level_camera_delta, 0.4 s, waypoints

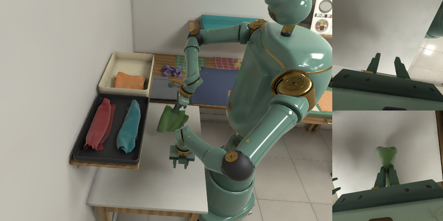R 92 818 892, -33 94 1, 5 0 100, 11. L 115 914 613, 0 100 0, 100 0 -5, 41. Base. Camera 1028, 4 68 73, 100 -5 0

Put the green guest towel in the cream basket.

R500499500500500499496 L500499500 B535502498
